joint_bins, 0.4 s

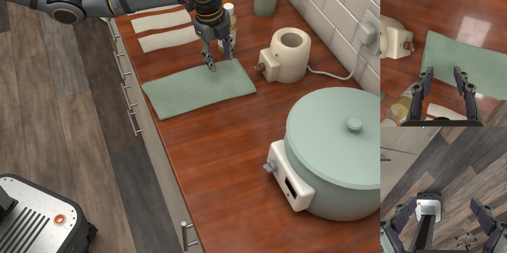R joints 51 0 56 0 -107 0, 641 -216 945, 0 0 -100, 0 -100 0, 106. L joints 51 28 52 16 -95 -46, 635 482 964, 16 9 -98, -45 -88 -15, 45. Torso joints 752. Camera 916 -246 1707, -28 53 -80, 90 43 -3

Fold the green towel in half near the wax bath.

128 128 128 128 128 128 255 108 133 160 136 115 195 107 128
